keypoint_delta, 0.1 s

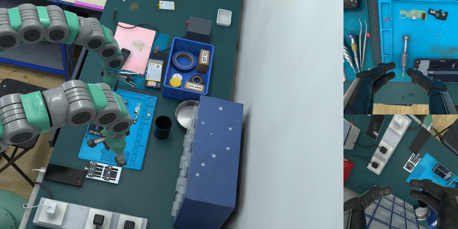R -29 1216 606, 0 100 0, -46 0 89, 32, tips 0 -25 130, 12 24 131, -12 24 131. L -68 1476 1025, 0 100 0, -18 0 -98, 22, tips 0 20 145, 12 -19 146, -12 -19 146. Camera 1531, 11 84 53, 99 -13 0

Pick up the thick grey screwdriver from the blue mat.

R500500500498500504502500496t500500500i500500500m500500500 L499520495499499497501499506t500501500i500500500m500500500
